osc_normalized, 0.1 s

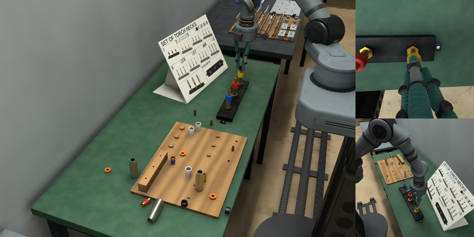R 431 -346 127, 0 0 -100, 68 -73 0, 20. Base. Camera 165 1161 892, 29 -76 -58, -93 -36 0

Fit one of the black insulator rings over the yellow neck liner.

[0.000, 0.000, 0.000, 0.000, 0.000, 0.000, 1.00, 0.000, 0.000, 0.000]
